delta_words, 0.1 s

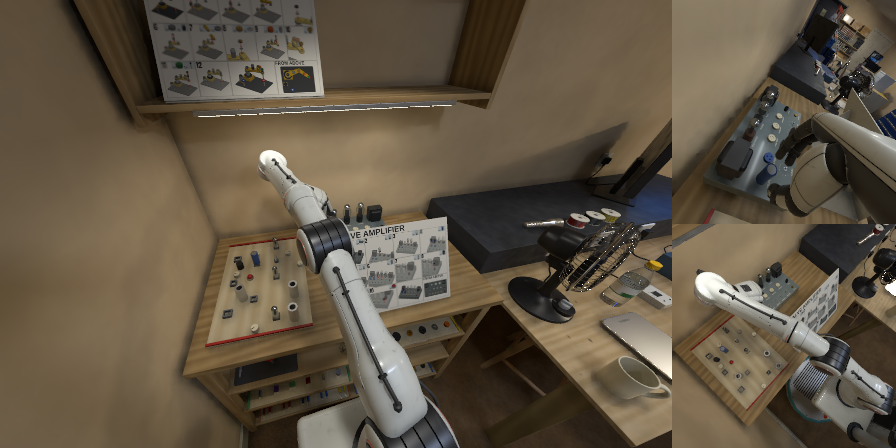R -91 558 766, -3 100 9, 99 2 10, 43, tips 22 34 177, 34 98 178, 9 98 177, -14 57 94, -30 55 85. Base. Camera 1545, 0 61 79, 100 0 0

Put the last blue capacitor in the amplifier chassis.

R left 12 near 7 ccw 8 open 1t500499499i500500500m500500500r500500500l500500500 B500500500
